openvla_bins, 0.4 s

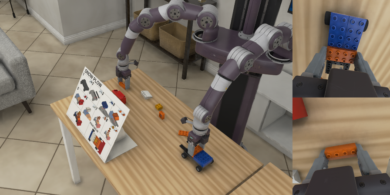R -140 -82 1899, -1 77 64, -65 -49 58, 63. L 237 244 1435, -2 78 63, -79 37 -48, 63. Base. Camera 1159, 1 -77 -63

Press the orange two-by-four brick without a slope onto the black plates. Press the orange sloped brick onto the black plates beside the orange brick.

128 128 128 128 128 128 137 125 124 123 127 127 129 140 128 128 128
